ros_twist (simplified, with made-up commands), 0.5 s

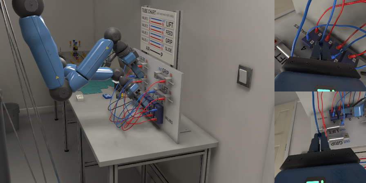R 546 -170 345, 57 0 -82, 0 100 0, 11. L 648 2 126, 57 -43 -69, 0 85 -53, 10. Base. Camera 29 -1515 734, 34 89 -31, 94 -35 2

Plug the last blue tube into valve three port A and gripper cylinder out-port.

right_twist: {linear: {x: 0.000, y: 0.000, z: 0.000}, angular: {x: 0.00, y: 0.00, z: 0.00}}
right_gripper: {position: 0.000}
left_twist: {linear: {x: 0.028, y: 0.003, z: 0.000}, angular: {x: 0.00, y: 0.00, z: 0.00}}
left_gripper: {position: 0.000}
cmd_vel: {linear: {x: 0.000, y: 0.000}, angular: {z: 0.000}}
